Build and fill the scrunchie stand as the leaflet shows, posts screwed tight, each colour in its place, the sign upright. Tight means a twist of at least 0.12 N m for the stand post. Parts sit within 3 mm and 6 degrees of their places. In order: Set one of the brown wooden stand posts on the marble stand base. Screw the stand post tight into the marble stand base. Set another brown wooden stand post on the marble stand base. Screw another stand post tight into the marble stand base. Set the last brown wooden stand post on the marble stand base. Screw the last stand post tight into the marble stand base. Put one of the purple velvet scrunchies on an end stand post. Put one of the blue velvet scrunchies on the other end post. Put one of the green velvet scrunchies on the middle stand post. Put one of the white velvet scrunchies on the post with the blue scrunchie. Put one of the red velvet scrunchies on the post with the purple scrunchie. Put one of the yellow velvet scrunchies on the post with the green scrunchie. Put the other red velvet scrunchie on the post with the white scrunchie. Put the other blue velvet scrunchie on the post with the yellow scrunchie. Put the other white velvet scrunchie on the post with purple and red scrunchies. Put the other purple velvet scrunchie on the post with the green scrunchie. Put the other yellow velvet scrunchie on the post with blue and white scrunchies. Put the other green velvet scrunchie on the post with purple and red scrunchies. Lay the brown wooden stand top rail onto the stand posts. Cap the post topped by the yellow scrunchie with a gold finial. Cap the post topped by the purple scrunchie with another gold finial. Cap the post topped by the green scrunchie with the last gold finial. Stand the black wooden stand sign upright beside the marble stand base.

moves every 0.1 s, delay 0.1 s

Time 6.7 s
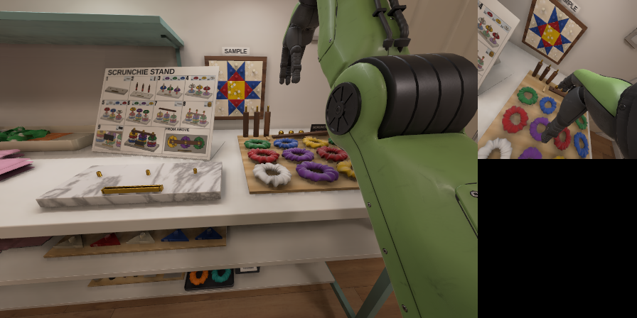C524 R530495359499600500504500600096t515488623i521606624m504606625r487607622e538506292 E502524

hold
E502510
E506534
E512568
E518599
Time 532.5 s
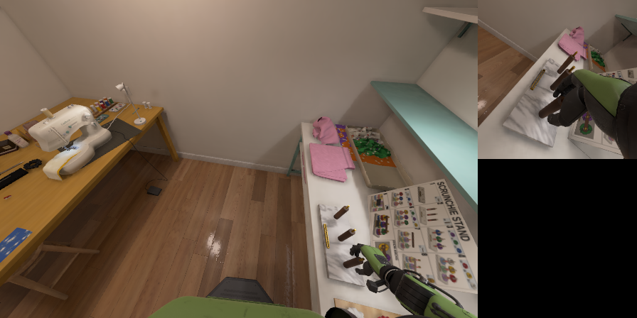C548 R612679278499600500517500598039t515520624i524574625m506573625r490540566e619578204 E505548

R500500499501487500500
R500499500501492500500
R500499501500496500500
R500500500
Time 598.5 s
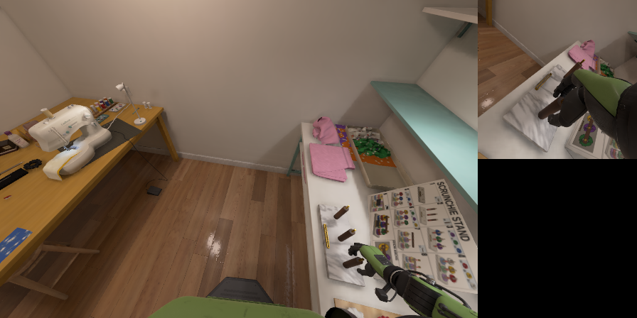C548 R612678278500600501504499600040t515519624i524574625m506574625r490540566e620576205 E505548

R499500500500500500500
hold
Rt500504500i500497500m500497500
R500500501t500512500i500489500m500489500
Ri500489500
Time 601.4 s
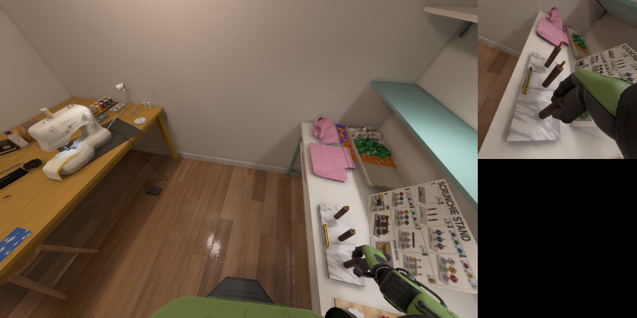C548 R612678278499600501558500581014t510532623i524559624m508564625r490543556e613588198 E505548

R501499499500508500500t512532486
R500500499500505500500
Rt513532485m497481491
hold
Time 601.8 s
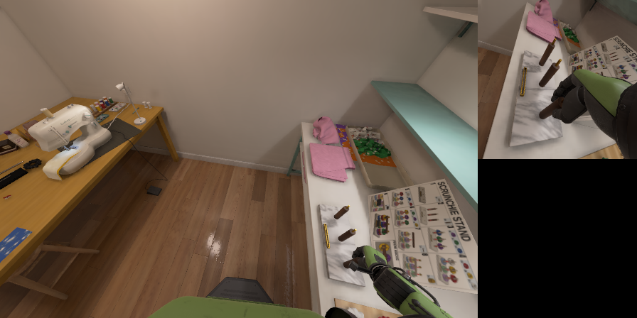C548 R612678278499600501564500577014t510532623i524559624m507564625r490543556e612590198 E505548

hold
R501499499500502499500t514533485i497487495m500483492
R501499499500504499500
R500499499500506500500
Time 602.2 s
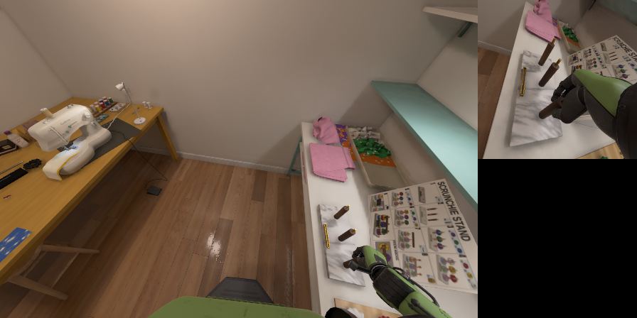C548 R612678278500600501566500575014t511533623i525560624m505563624r490543556e611591197 E505548

R500499499500508500500
R500499500500509500500t514532485i496486494
R500500499500509500500
R500500499500507500500
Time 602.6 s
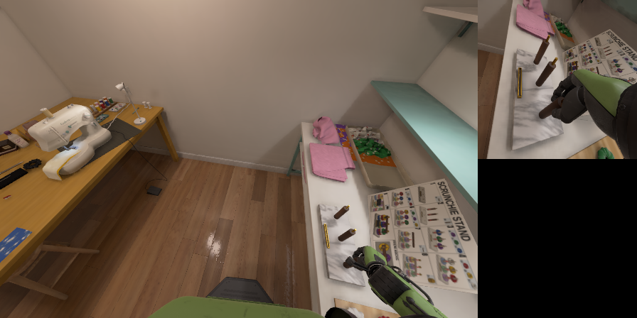C548 R612678278500600501574500567014t511533623i524560624m505563625r490543556e609594197 E505548

R500499499499505500500
Rt515533484
R501500499500502500500
hold
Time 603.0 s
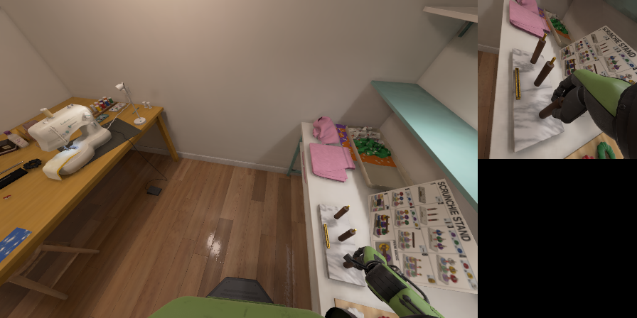C548 R612678278500600501576499565014t511533623i524560624m505563625r490543556e608596197 E505548

hold
R500499499500502500500t517533484i496485494
R500499499500504500500
R500499499499507500500
R501499498499509499500t503528487m501481491
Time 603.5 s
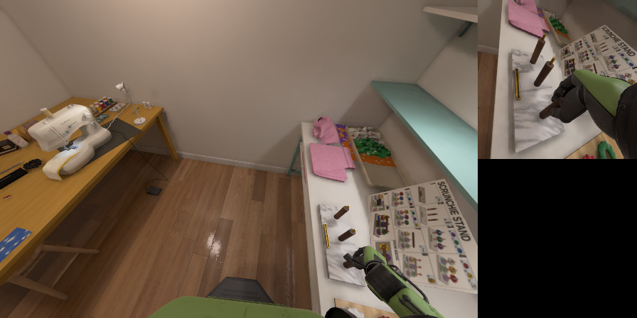C548 R611678279500600501578499562000t528546619i523558624m504562625r490543556e607597196 E505548

R500499496499509500500t490509496i499488495m501485493
R499500496500508500500t490509496i499489496m501487494
R499500496500507500500
R499500495500505500500t491512494i498488495m499484493
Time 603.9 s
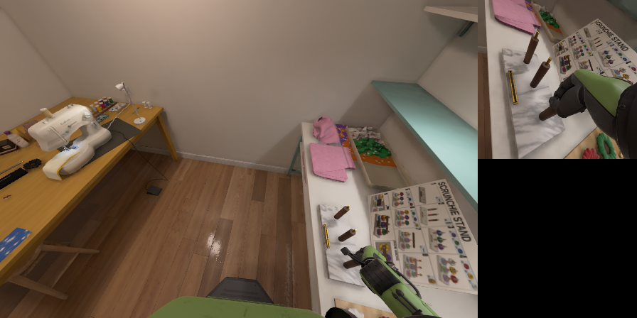C548 R612678279500600501585499552000t529550617i523557624m506561624r490543556e604601197 E505548

R499500495t491512495i498488495
Rt491511496i499489496m499485494
Rt491510496i499490496m500486494
Rt490508497i499491497m500487494
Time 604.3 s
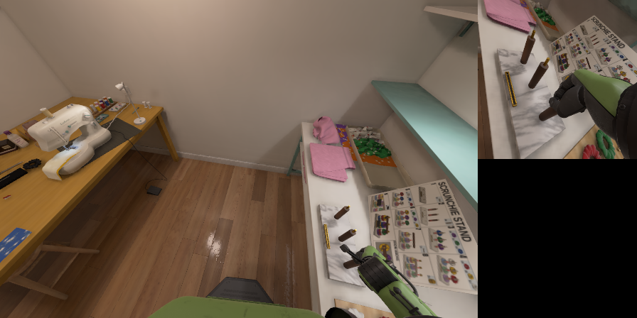C548 R612678279501600501587499550000t528550618i523556624m506561625r490543556e604602197 E505548

R498501496t490504499i499493497m499488495
R497501501t489502500i499494498m499489496
R495501505t489501500i499495498m500490496
R495500505t490500501m500492497
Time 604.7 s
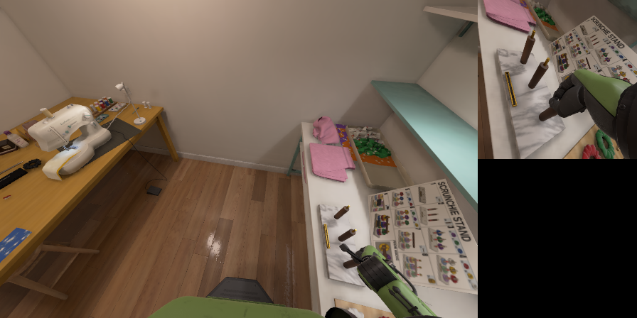C548 R612678280501600500587499550000t527549619i523556624m505560626r490543556e602604198 E505548

Rt491499501i500496498
Ri500495499
Rt492499501
R497500499t494499501i499495499m500493497
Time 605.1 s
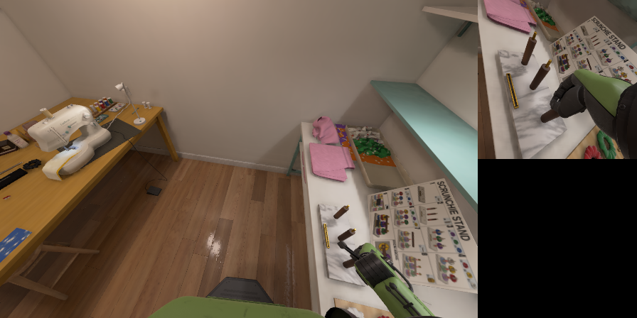C548 R611678281501600501587499550000t522547620i523557625m506560626r490543556e602605198 E505548

Rt495493502i500502499m501499498r500499502
Rt495480504i501513501m501510500r500497506
Rt495472504i501517501m500517500r500498506
R499500498t496473502i500518501m500517500r500497507
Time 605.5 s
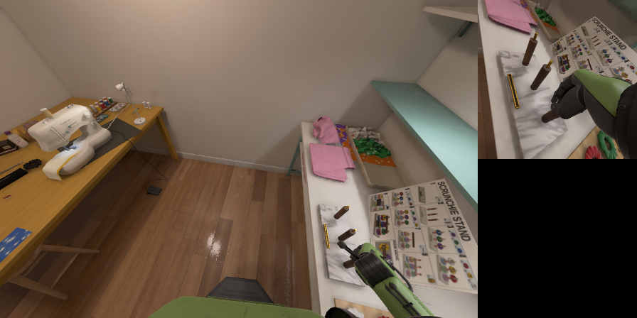C548 R611678281500600501587499550013t518536623i524563625m507565625r490541559e602605198 E505548

Rm500510500r500499506
Rt500494500
hold
hold
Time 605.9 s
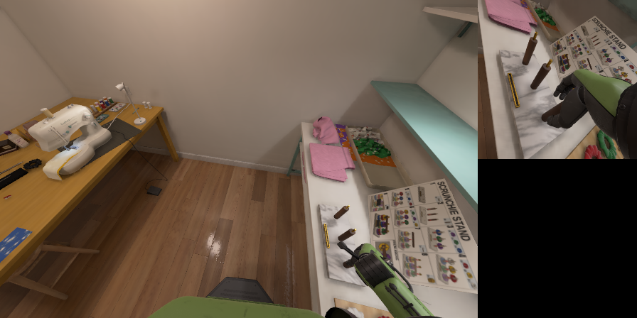C548 R611678281500600501587499550048t515515624i523577626m506578625r490540566e602605198 E505548

Rt500501500
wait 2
R500498500
R500492500e499492500
R500483500e499484500
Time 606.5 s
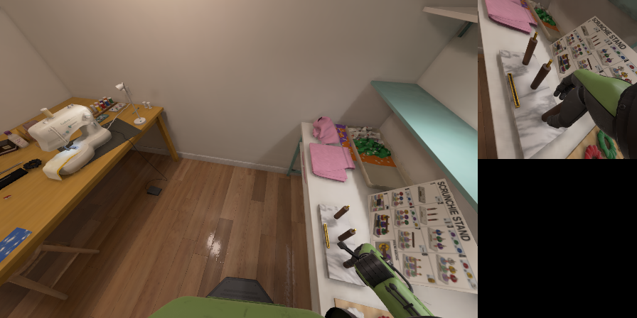C548 R611677281500600501587499550047t515516625i523577626m506578625r490540566e602604198 E505548

R500476500e501477500
R500473500e503475500
R500474500e502476500
R500476501e500477500
